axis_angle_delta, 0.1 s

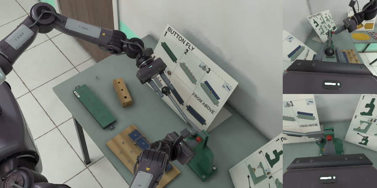R 642 -240 203, 81 14 -57, 17 -99 0, 0. L 651 -21 258, 16 -92 -35, -99 -14 -11, 38. Base. Camera 165 -725 1388, 28 52 -80, 88 -47 0

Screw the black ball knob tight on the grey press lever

right position: 0.1 0.1 0.0; rotation: 0.25 -0.96 0.15 0.1; gripper: 0.0
left position: 0.0 0.0 0.0; rotation: -0.18 0.91 0.37 24.6
base: 0.0 0.0 0.0
